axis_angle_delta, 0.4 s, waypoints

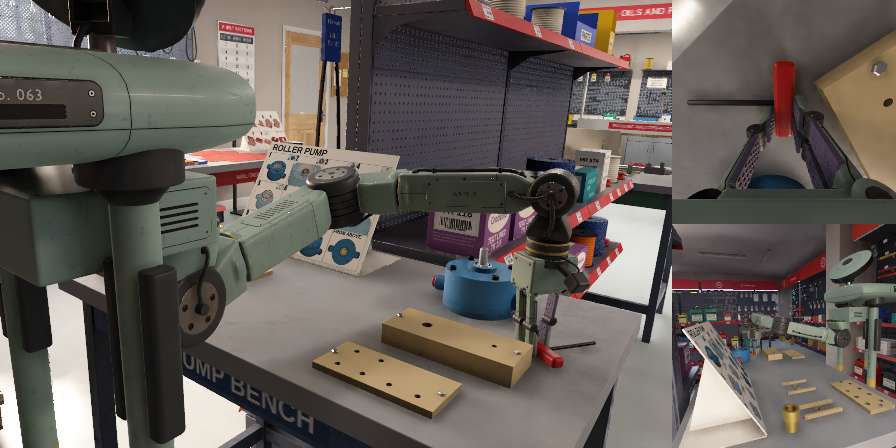R 671 -350 21, 1 0 -100, -82 57 -1, 21. Base. Camera -161 -561 399, 78 58 -24, 61 -79 3

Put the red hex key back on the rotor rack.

position: -0.2 0.3 6.4; rotation: -0.01 0.00 -1.00 13.1; gripper: 0.0
